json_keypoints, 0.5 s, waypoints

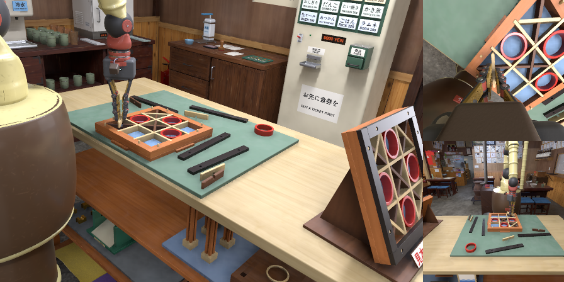R 401 7 82, 0 0 -100, 71 -71 0, 7. Base. Camera -249 -889 507, 71 56 -42, 65 -76 8
{"arm": {"points": [400.6, 6.8, 201.7, 390.9, 16.6, 81.7, 410.2, -2.6, 81.7]}, "base": [0.0, 0.0, 0.000]}

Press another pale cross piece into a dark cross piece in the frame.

{"arm": {"points": [400.3, 7.9, 197.9, 393.0, 15.3, 78.0, 407.4, 0.9, 77.9]}, "base": [0.0, 0.4, 0.000]}
